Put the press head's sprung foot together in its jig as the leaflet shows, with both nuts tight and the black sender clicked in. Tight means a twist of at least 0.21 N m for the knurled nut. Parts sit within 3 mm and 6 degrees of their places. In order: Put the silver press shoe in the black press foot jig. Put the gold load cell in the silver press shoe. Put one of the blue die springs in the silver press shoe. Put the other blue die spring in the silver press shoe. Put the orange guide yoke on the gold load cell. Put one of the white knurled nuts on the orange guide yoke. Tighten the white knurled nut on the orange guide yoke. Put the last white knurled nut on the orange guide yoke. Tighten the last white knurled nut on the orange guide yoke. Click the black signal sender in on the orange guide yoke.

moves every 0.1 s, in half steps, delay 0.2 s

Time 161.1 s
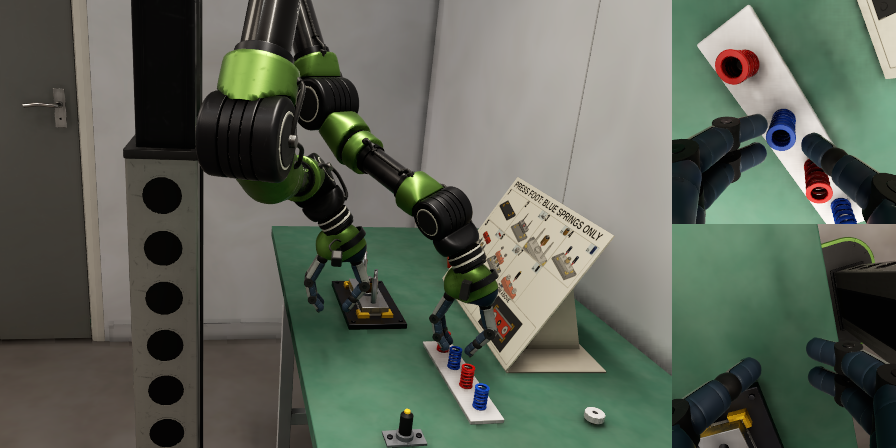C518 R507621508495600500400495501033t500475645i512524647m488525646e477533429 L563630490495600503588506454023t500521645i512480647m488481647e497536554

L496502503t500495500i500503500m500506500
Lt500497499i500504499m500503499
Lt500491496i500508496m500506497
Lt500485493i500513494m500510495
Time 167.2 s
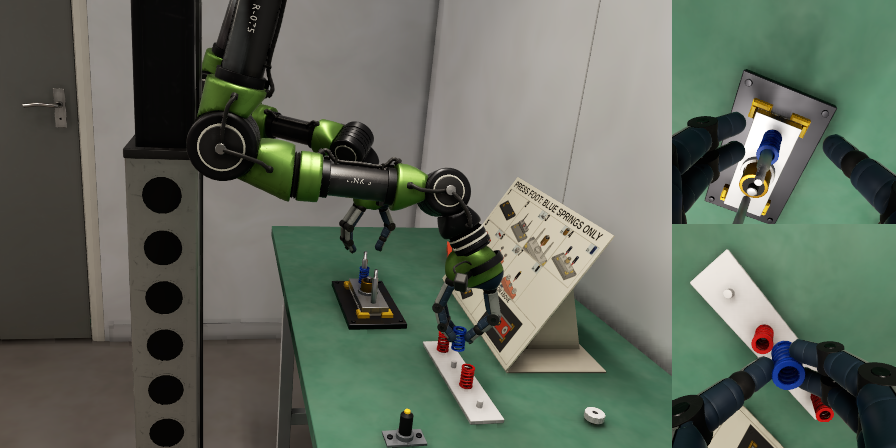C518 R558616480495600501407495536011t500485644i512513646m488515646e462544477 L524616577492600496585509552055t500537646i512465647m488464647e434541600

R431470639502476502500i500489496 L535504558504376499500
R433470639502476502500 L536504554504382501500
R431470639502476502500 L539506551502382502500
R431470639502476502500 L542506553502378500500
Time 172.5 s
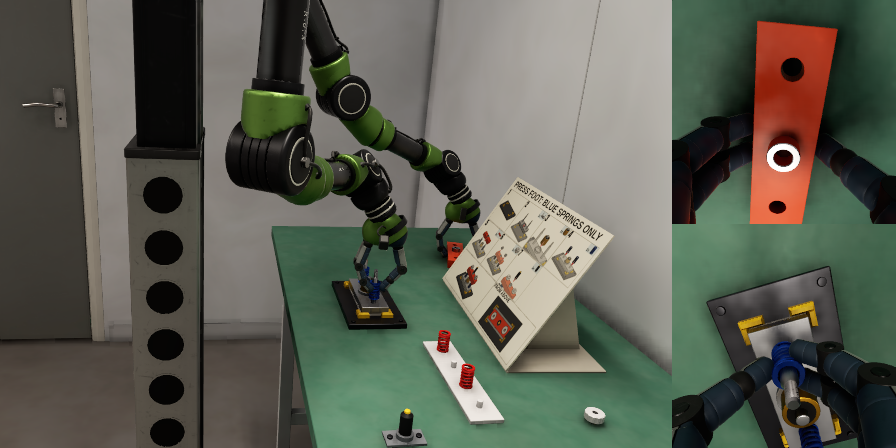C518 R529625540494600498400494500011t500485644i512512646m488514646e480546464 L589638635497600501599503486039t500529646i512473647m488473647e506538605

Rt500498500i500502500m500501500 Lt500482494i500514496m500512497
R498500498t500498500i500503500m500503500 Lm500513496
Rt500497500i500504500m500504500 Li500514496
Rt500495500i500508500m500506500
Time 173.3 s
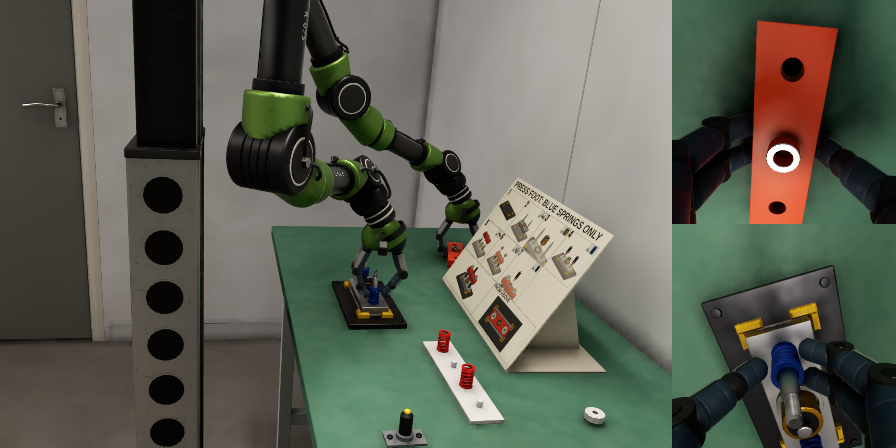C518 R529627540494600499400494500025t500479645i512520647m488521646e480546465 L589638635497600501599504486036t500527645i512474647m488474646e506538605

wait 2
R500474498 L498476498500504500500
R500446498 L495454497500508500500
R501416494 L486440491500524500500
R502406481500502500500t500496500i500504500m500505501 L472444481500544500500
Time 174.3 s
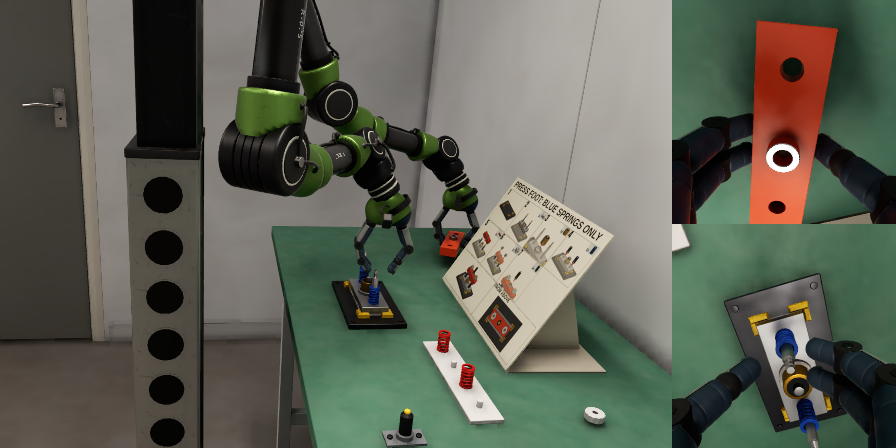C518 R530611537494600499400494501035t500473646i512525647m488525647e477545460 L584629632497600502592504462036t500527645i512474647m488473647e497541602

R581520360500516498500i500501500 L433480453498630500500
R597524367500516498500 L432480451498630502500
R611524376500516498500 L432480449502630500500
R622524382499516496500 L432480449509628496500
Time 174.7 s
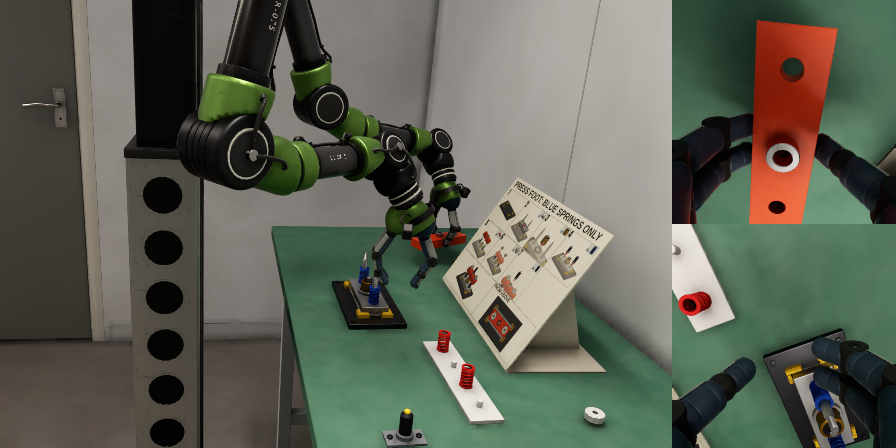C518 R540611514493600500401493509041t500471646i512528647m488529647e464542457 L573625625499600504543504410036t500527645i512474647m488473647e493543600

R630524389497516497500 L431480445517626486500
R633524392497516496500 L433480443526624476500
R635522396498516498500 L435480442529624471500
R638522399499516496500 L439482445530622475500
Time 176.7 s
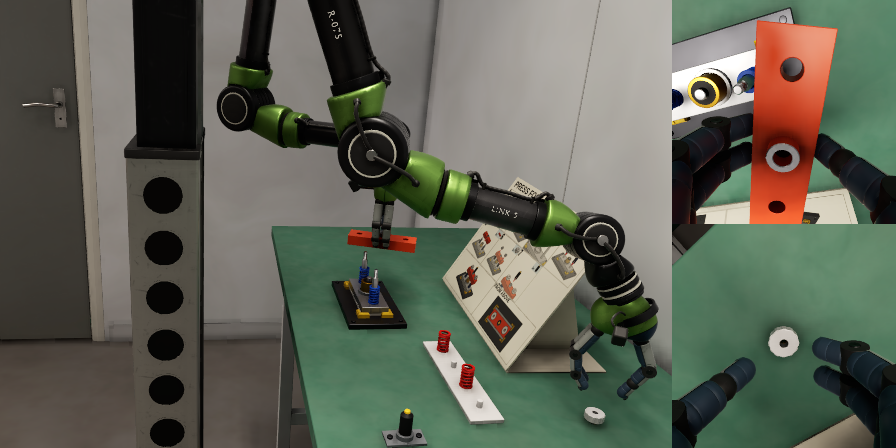C518 R613625458495600502408495538041t500471646i512528647m488529647e517542474 L533610572499600497528503596036t500527645i512474647m488473647e451546595

L478482433498612500500
L482484443498594498500
L485488458498570498500
L489492470496546499500
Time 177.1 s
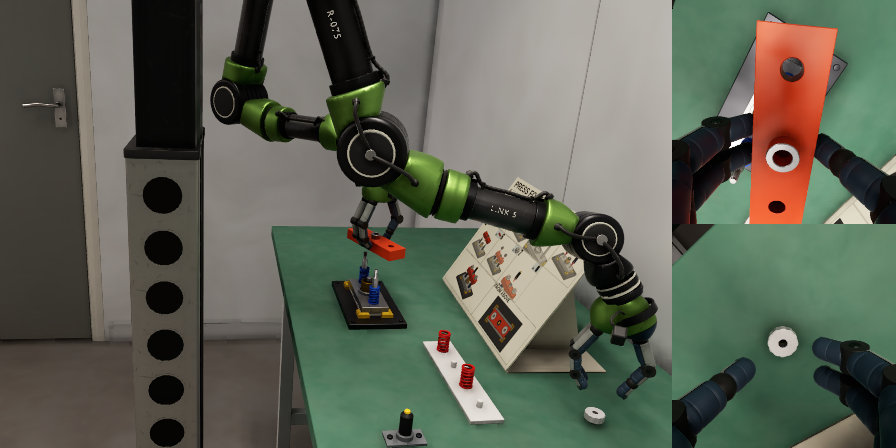C518 R613625458495600502408495538041t500471646i512528647m488529647e517542474 L528607559496600500586503550036t500527645i512474647m488473647e447544603

L493494485496524501500
hold
hold
hold
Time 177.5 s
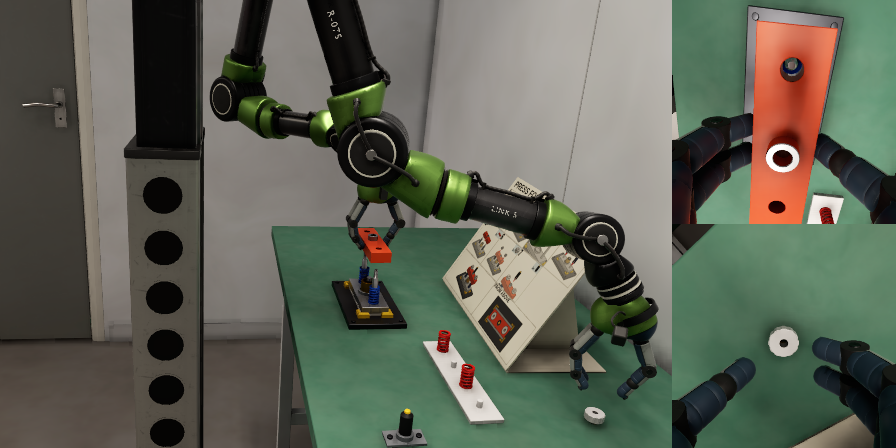C518 R613625458495600502408495538041t500471646i512528647m488529647e517542474 L526606553497600500598503518036t500527645i512474647m488473647e446543606

L498498498500500500500
hold
hold
R498498502
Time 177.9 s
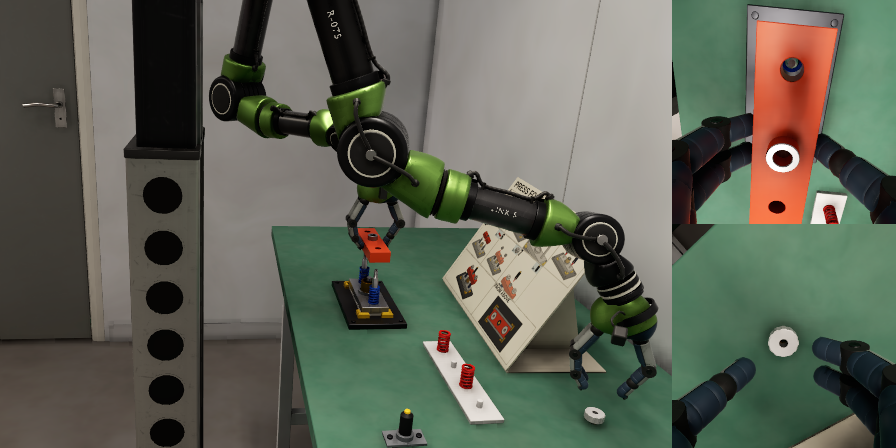C518 R613625458495600502408495538041t500471646i512528647m488529647e517542474 L526606553496600500598504517036t500527645i512474647m488473647e445543606

hold
hold
hold
R498518500 L498514502
R498540502t500505500i500495500m500495500 L498532502498500502500
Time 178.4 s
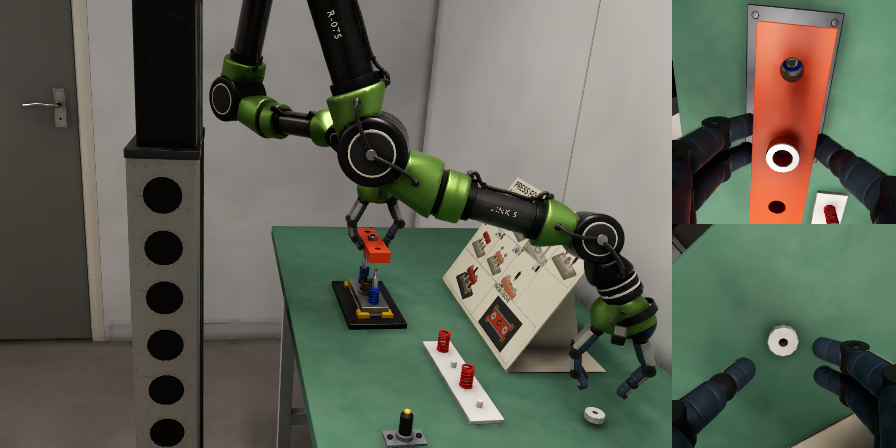C518 R613625458495600502408495538041t500471646i512528647m488529647e517542474 L526606552496600500598504517036t500527645i512474647m488473647e446543606

R498560502t500506500 L498550502
R498564502t500506500i500495500m500494500 L498556502
R498552502t500506500i500495500m500494500 L498554500
R498534500t500506500i500495500m500494500 L498546500
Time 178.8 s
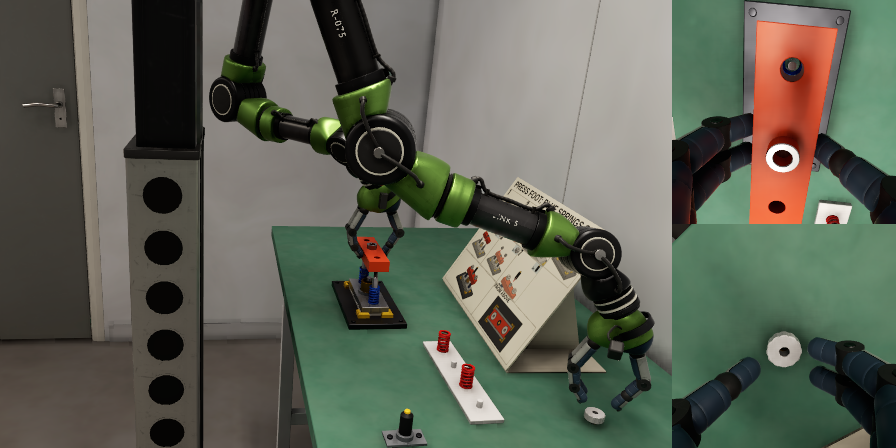C518 R613632458495600502408495538033t500475646i512525647m488525647e520541474 L526612553495600499598505517036t500527645i512474647m488473647e446543605

R498516500t500506500i500495500m500494500 L498532500
Rt500501500i500495500m500499500 L498522500t500488497i500511497m500510497
Rt500503499i500498499m500497499 Lt500496499i500504499m500504499
Rt500510496i500494497m500492497 L498504500t500501500i500499500m500499500
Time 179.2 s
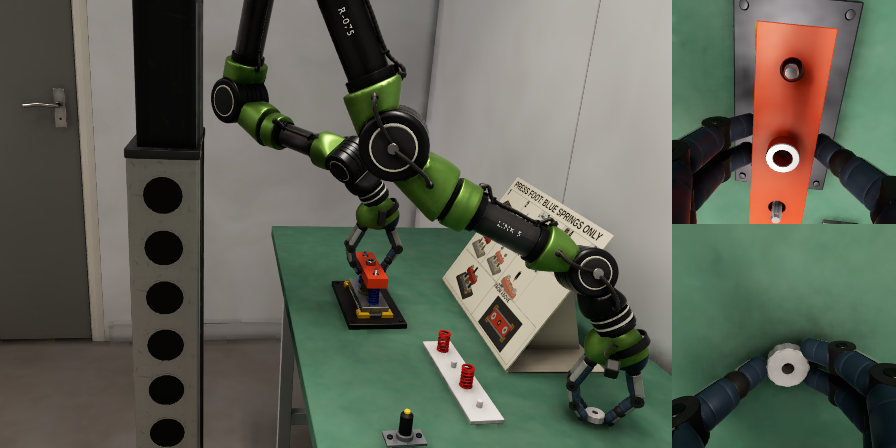C518 R613638458495600502408495538023t500481646i512520647m488521647e524539474 L526620553495600499598505517036t500527645i512474647m488473647e447544604

Rt500516494i500490496m500488496 Lt500502500i500498500m500498500
Rt500517493i500488496m500486495 Lt500503500i500497500m500497500
Lt500504500i500496500m500496500
Lt500504500i500495500m500496500
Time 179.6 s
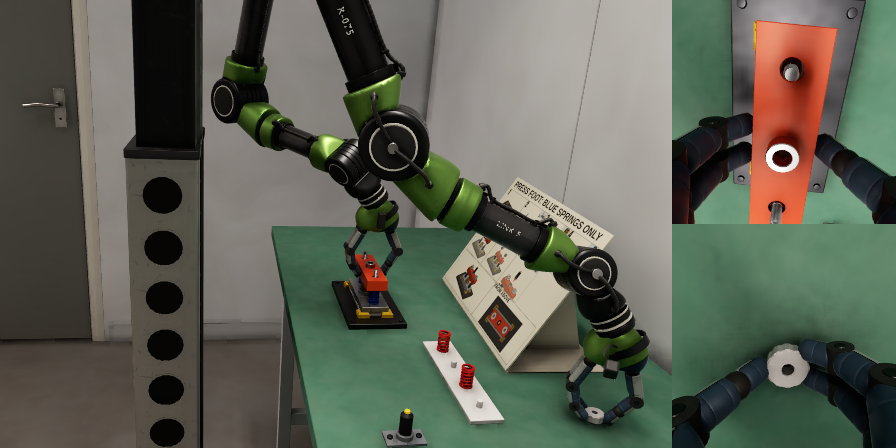C518 R613638458495600502408495538020t500482645i512519646m488520647e524539474 L526621553495600499598505517041t500529645i512471647m488471647e447544604

Li500497500
hold
Lt500501500
hold
hold
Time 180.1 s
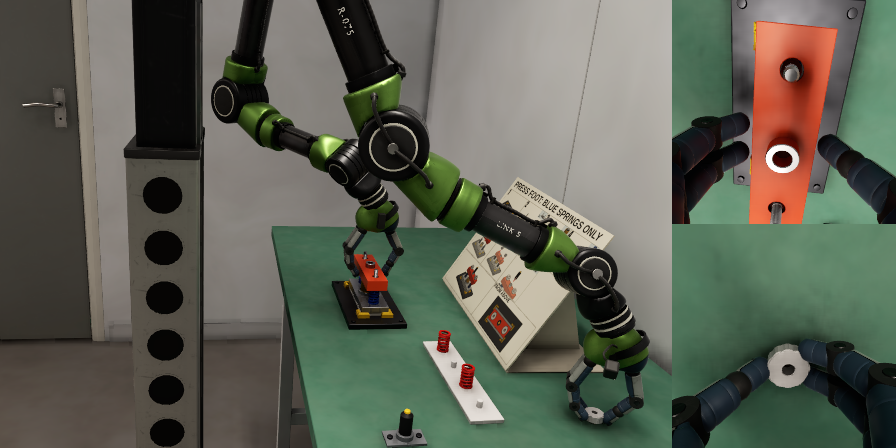C518 R613638458495600502408495538020t500482645i512518646m488520647e524539474 L526621553495600499598505517049t500534645i512467647m488467647e447544604

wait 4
R498482500 L498484500
R498464500 L498466500
R498440500 L498442500
R498428500 L498430500
R498434500 L498434500
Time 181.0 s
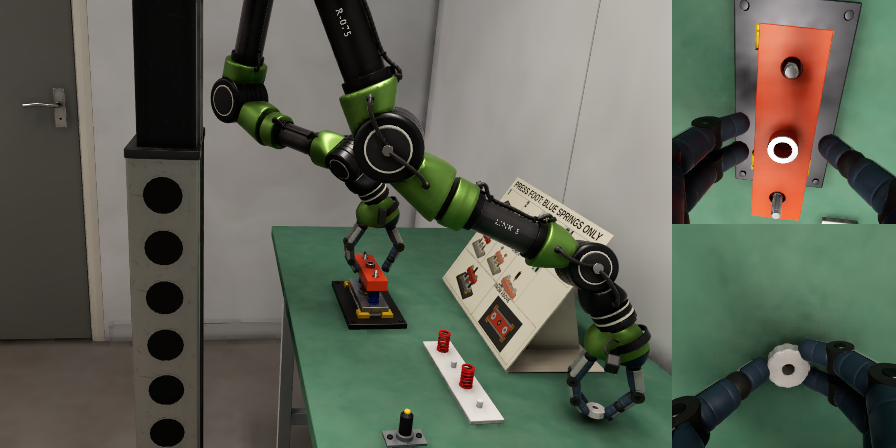C518 R613635458495600502408495538020t500482645i512518646m488520647e522540474 L526618553495600499598505517049t500534645i512467647m488467647e447544605

R498448500 L498450500
R498470500 L498472500
hold
L498496500
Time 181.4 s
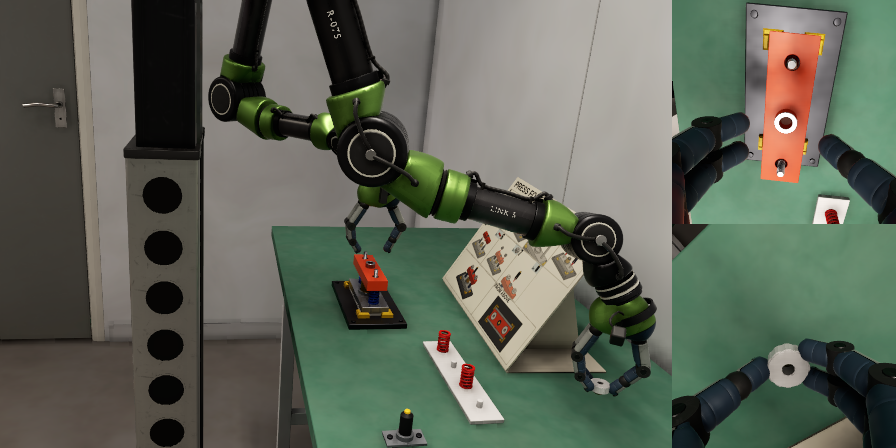C518 R613624458495600502408495538020t500482645i512518646m488520647e517542474 L526607553496600499598505517049t500534645i512467647m488467647e445543606

hold
hold
hold
B495503500
B488509500
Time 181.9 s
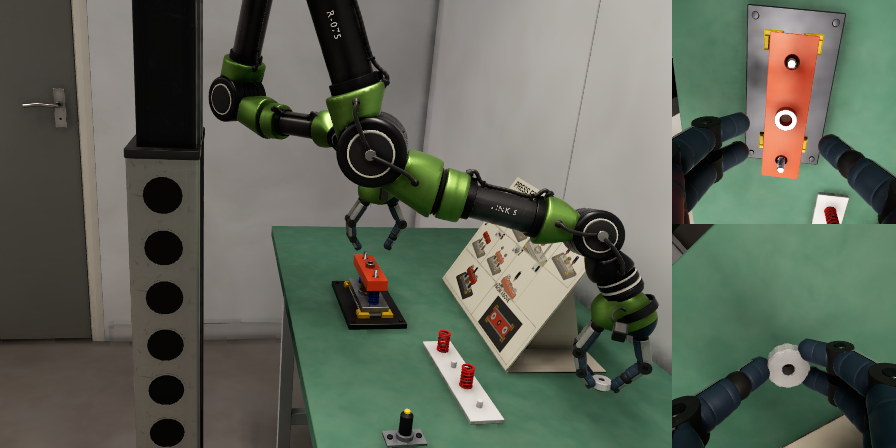C518 R613623458495600502408495538020t500482645i512518646m488520647e517542474 L526606553495600499598505517049t500534645i512467647m488467647e445543606

B479516500
L491498506 B470521500
B462526499
B456531499
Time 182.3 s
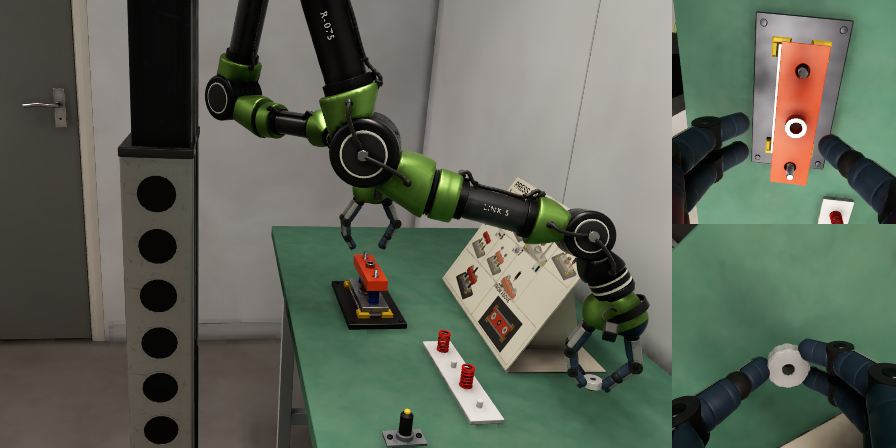C518 R609624460495600502408494538020t500482645i512518646m488520647e511543477 L522606555495600499598505517049t500534645i512467647m488467647e440543609

B451535499
B448537500
B446539500
B446539500
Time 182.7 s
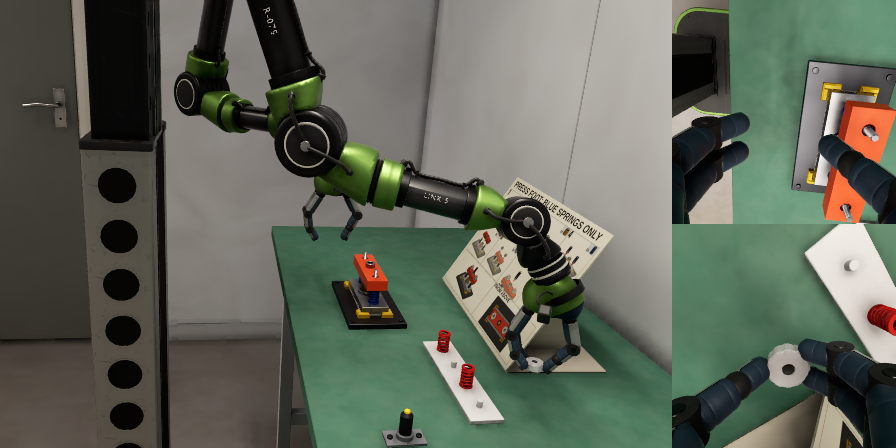C518 R587623470495600502408495538020t500482645i512518646m488520647e490543487 L500606565495600499598505517049t500534645i512467647m488467647e419543618

B447538499
B449536499
B453533499
B459529500
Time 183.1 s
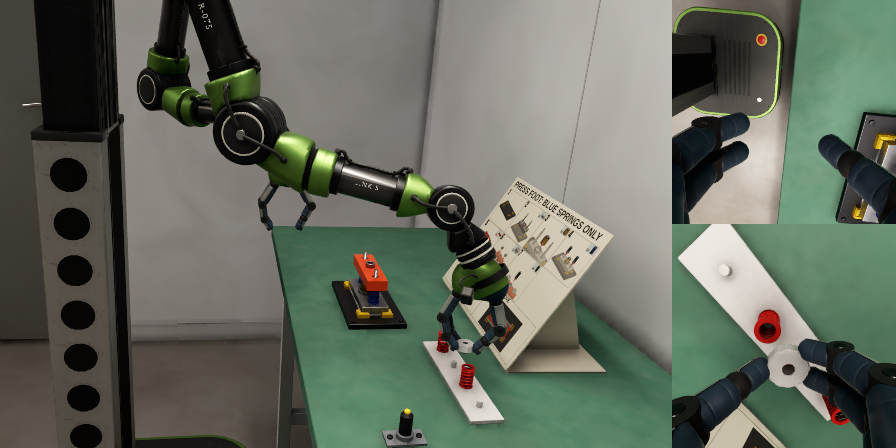C518 R561623482495600502408495539020t500482645i512518646m488520647e465542499 L475606578495600499598505517049t500534645i512467647m488467647e394543630

B466525500
B473519500
B482513500
B491506500
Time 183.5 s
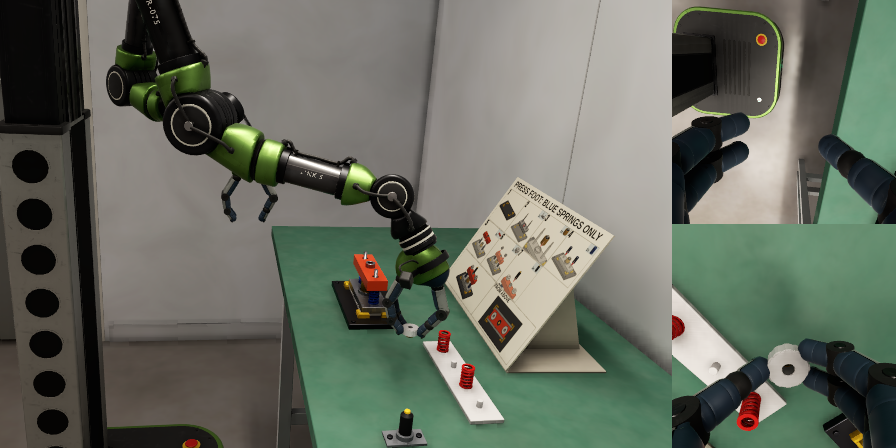C518 R540623492496600502408495539020t500482645i512518646m488520647e445542509 L454606587496600499599504516049t500534645i512467647m488467647e374543640

hold
hold
hold
hold
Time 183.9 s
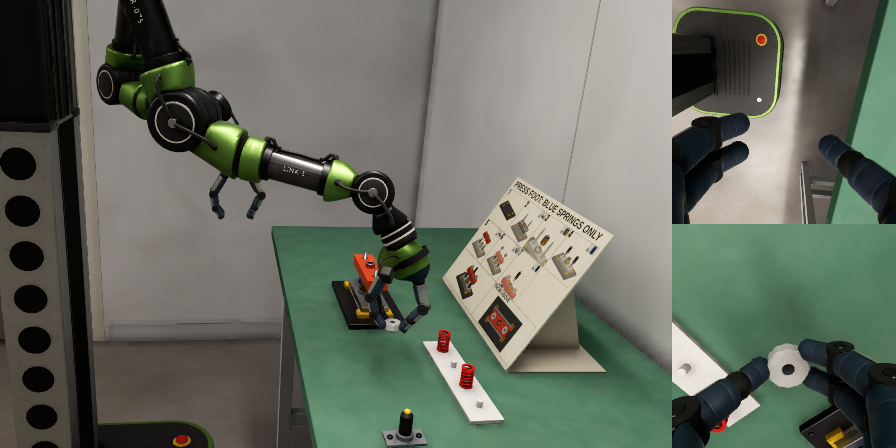C518 R535623495496600502408495539020t500482645i512518646m488520647e439542511 L449606590496600499599504516049t500534645i512467647m488467647e368543643

hold
hold
hold
hold
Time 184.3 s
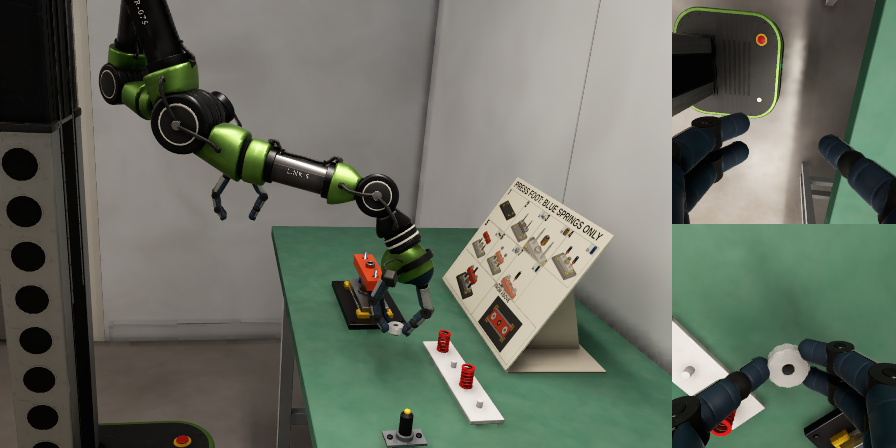C518 R536624494495600502408495539020t500482645i512518646m488520647e439542511 L450606589495600499599505516049t500534645i512467647m488467647e369543643

Rt500514495m500485495
hold
hold
R497496505
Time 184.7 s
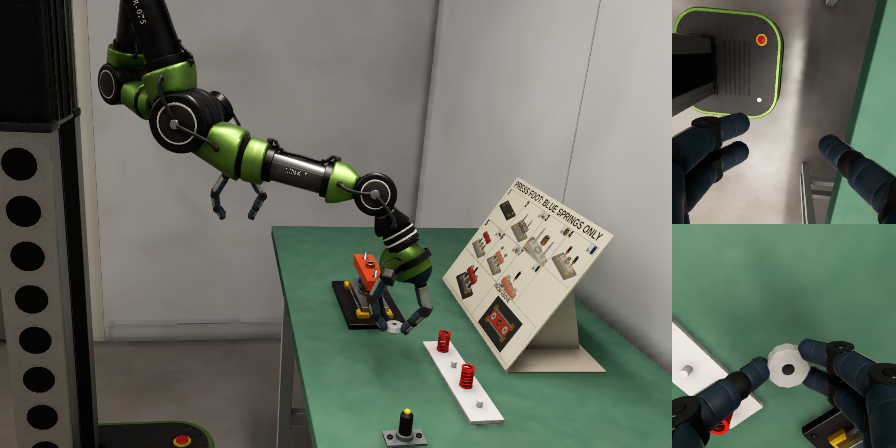C518 R535623494495600502408495539020t500482645i512518646m488520647e439542511 L449606590495600499599505516049t500534645i512467647m488467647e368543642

R492490522500496500500
R489480545500490500500
R485468581500480500500
R481456611500472500500
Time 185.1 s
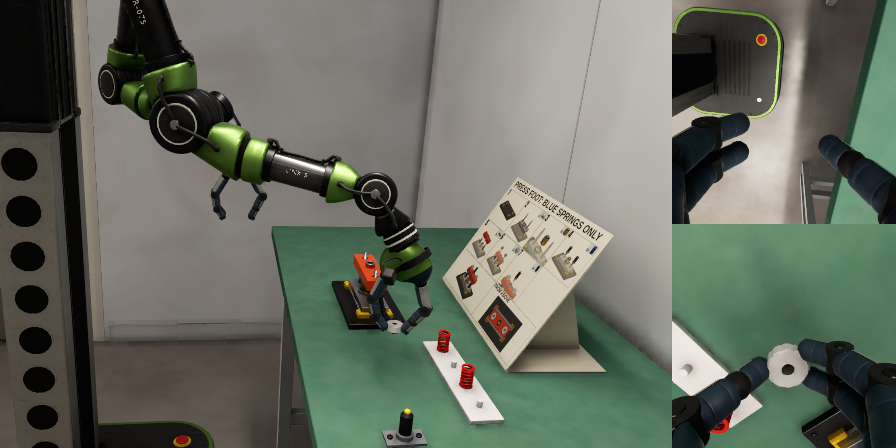C518 R535623495495600502408495538020t500482645i512518646m488519647e439543511 L449606590495600499599505516049t500534645i512467647m488467647e368543643

R478448634500468500500
R474444645500466500500
R473442649502464500500
R473440651502464500500
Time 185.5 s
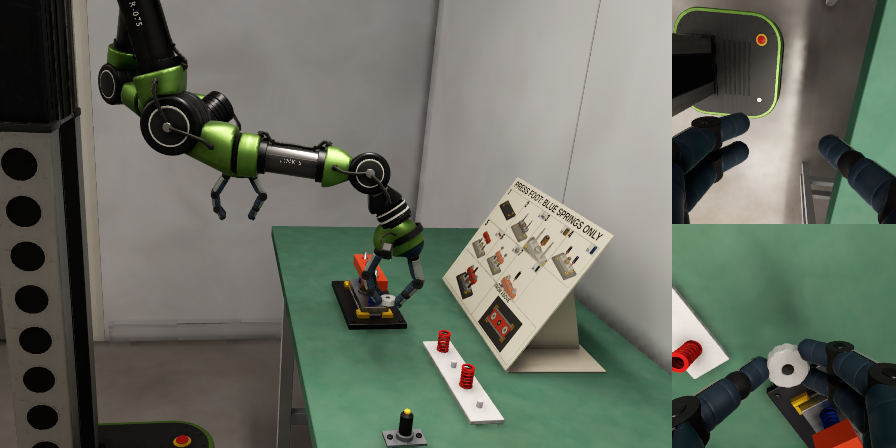C518 R533616512495600501403495524020t500482645i512518646m488519647e433545515 L449606590495600499599505516049t500534645i512467647m488467647e369543643

R473442649502464502500
R474448645500466502500
R476470634502468502500
R479496619502472500500
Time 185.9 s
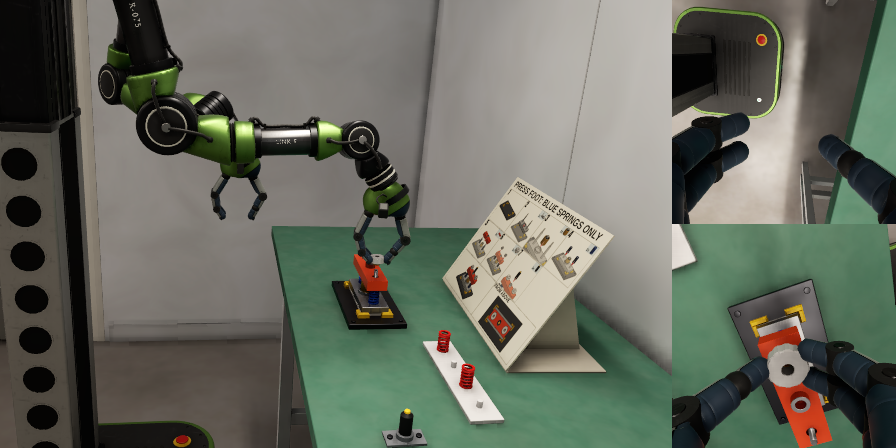C518 R528606539496600499400496503020t500482645i512518646m488519647e429545520 L449606590495600499599505516049t500534645i512467647m488467647e369543643

R483518592502478500500
R487524564502484500500
R493518534
hold
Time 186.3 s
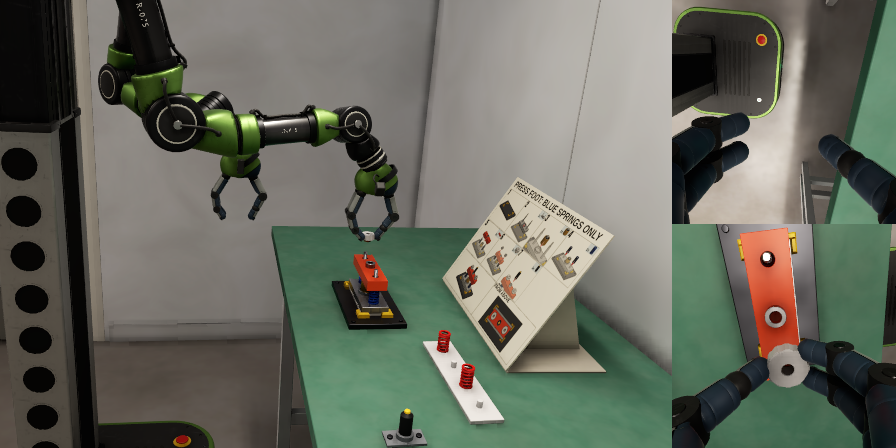C518 R524604561496600498401495485020t500482645i512518646m488519647e430545524 L449606590495600499599505516049t500534645i512467647m488467647e369543643

hold
hold
hold
hold
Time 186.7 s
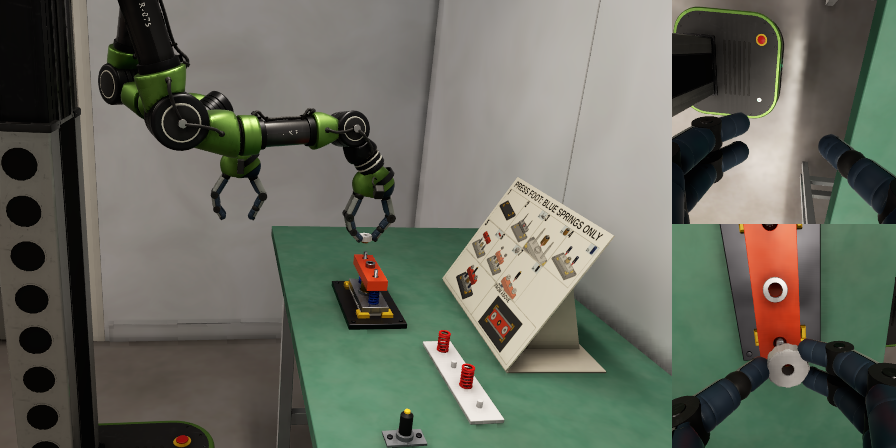C518 R524606565495600499402495481020t500482645i512518646m488519647e431544525 L449606590495600499599505516049t500534645i512467647m488467647e369543643

R500514502
R503530505500500502500
R505534505
R503528503
R500522502
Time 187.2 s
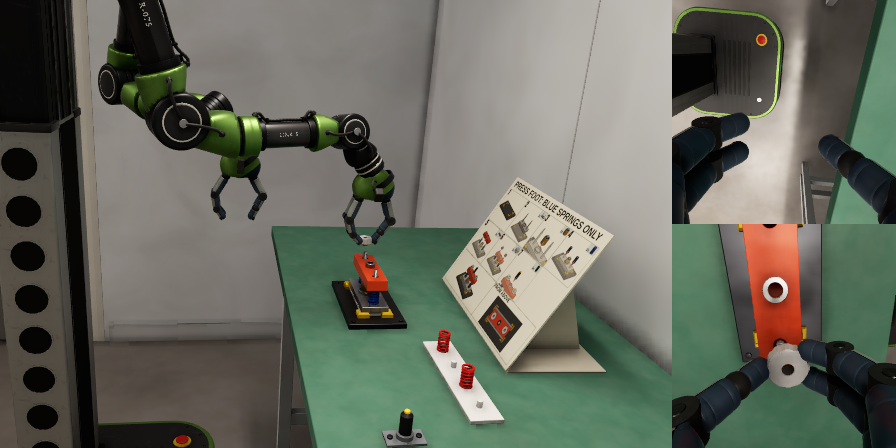C518 R524609565495600499402495481020t500482645i512518646m488519647e431544526 L449606590495600499599505516049t500534645i512467647m488467647e368543643

R498518500
R498516500
R498512498500504500500
R498508498500528500500
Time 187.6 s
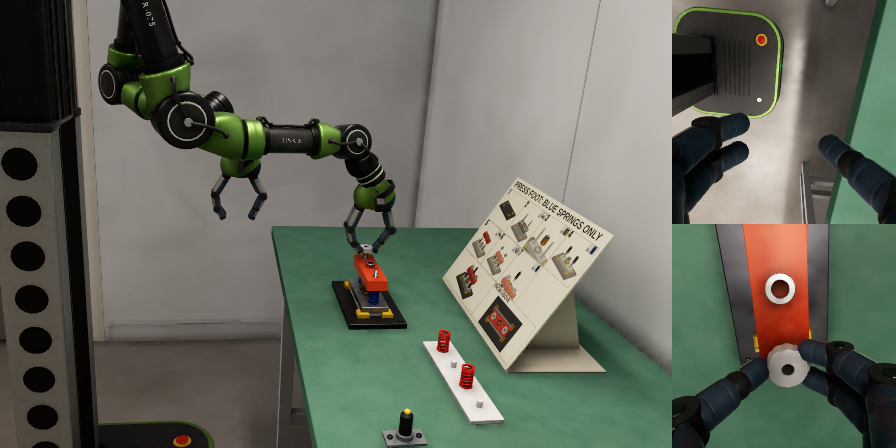C518 R525613566494600499402494481020t500482645i512518646m488519647e433544526 L449606590495600499599505516049t500534645i512467647m488467647e369543643

R498504498500560500500
R498504498500596500500
R497504497500620500500
R497504497498636500500
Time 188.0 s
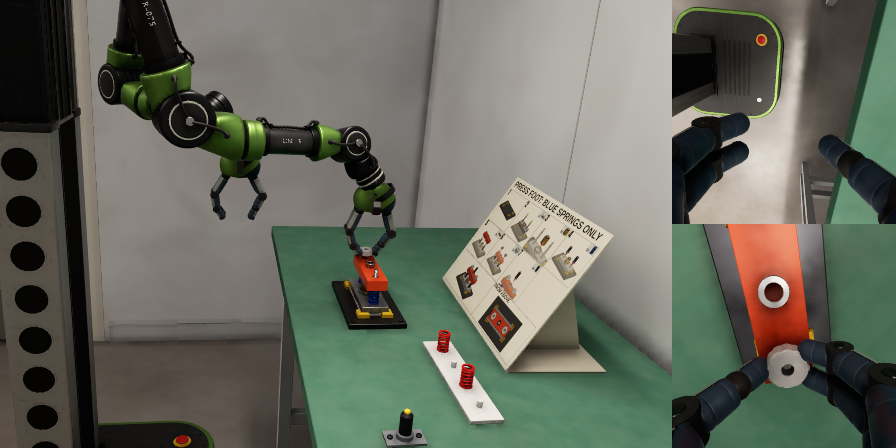C518 R525615566494600500400494496020t500482645i512518646m488519646e434543527 L449606590495600499599505516049t500534645i512467647m488467647e369543643

R497504497498642500500
R495504497498646500500
R495502497498646498500
R496502499496646501500
